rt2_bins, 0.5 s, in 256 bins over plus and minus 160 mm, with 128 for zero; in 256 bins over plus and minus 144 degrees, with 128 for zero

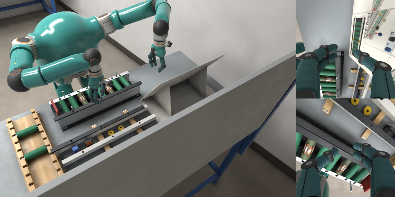R 491 -32 149, 3 0 -100, 58 -81 2, 32, tips 0 -25 145, 12 24 147, -12 24 147. L 486 307 184, -1 0 -100, 100 0 -1, 35, tips 0 27 145, 12 -25 147, -12 -26 147. Base. Camera 1207 -290 984, -52 40 -75, 56 82 5

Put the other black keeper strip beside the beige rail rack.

0 101 142 125 126 127 170 191 128 128 128 128 128 128 128 128 128 128 128 128 128 128 128 184 128 128 128 128 128 128 128 128 128 128 128 128
